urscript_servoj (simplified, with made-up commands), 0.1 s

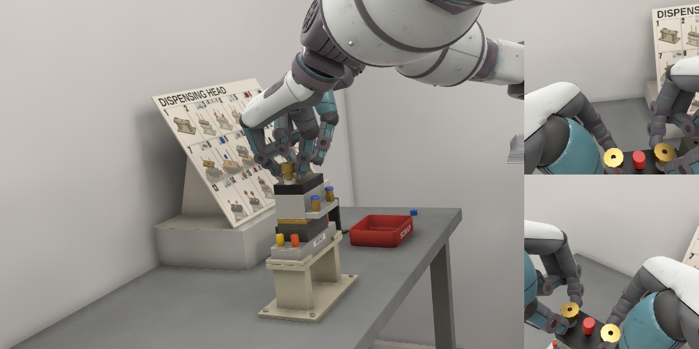R joints 127 13 -74 86 74 -67 59, 799 246 232, -16 36 -92, 92 38 -1, 8, tips 22 37 153, 24 77 154, 9 54 81. L joints 1 119 39 112 82 -47 83, 783 320 231, 16 -38 -91, -92 -39 0, 8, tips 21 -38 152, 24 -79 154, 9 -54 81. Torso joints 280. Camera 200 1113 404, 61 -77 -18, -79 -60 -11
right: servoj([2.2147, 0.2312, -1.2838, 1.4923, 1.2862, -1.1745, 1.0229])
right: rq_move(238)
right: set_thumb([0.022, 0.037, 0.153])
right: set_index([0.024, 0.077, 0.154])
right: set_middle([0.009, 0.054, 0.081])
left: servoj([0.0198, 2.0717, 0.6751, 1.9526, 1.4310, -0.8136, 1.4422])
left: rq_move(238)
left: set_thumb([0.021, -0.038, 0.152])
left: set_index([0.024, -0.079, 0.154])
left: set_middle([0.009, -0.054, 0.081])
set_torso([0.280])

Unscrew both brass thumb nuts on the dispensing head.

right: servoj([2.1787, 0.1977, -1.2163, 1.3498, 1.5191, -1.1709, 0.5652])
right: rq_move(255)
right: set_thumb([0.022, 0.046, 0.151])
right: set_index([0.025, 0.069, 0.152])
right: set_middle([0.009, 0.055, 0.080])
left: servoj([0.0118, 2.1373, 0.6987, 2.0161, 1.2549, -1.0164, 1.8861])
left: rq_move(255)
left: set_thumb([0.023, -0.046, 0.151])
left: set_index([0.025, -0.068, 0.151])
left: set_middle([0.009, -0.054, 0.080])
